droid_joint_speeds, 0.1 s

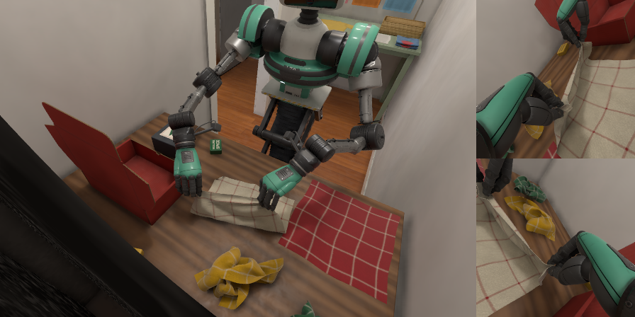R joints 60 18 -41 64 60 -53 -23, 681 -52 104, 18 16 -97, 69 68 24, 0, tips 14 41 124, 22 52 126, 4 49 124, -13 47 122, -28 49 109. L joints 36 28 -23 98 43 -62 -6, 600 140 106, 21 -12 -97, -83 51 -24, 0, tips 14 -39 125, 22 -51 126, 4 -50 127, -12 -47 122, -28 -49 109. Torso joints 260. Base. Camera 1014 267 694, -63 -34 -70, -51 86 4

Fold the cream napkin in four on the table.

[-0.02, 0.09, 0.01, 0.09, 0.25, -0.27, -0.34, 1.00, 0.000, 0.000, 0.000, 0.000, 0.000, 0.000, 0.000, 0.000, 0.000, 0.000, 0.000, 0.000, 0.000, 0.000, 0.000, -0.04, 0.04, -0.05, 0.13, 0.03, -0.18, 0.02, 1.00, 0.000, 0.000, 0.000, 0.000, 0.000, 0.000, 0.000, 0.000, 0.000, 0.000, 0.000, 0.000, 0.000, 0.000, 0.000, 0.001, 0.000, 0.000, 0.00]
